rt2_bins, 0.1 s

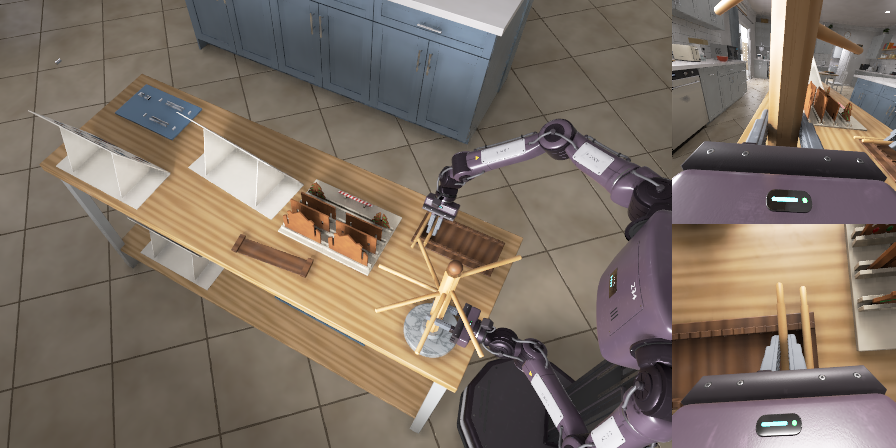R 547 -349 903, 11 46 -88, 97 -25 0, 11. L 503 -7 1014, 98 -22 0, -22 -98 1, 38. Base. Camera 599 615 2375, 16 -52 -84, -96 -26 -2

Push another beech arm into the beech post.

0 127 128 140 128 128 128 255 128 128 128 128 128 128 121 128 128 128
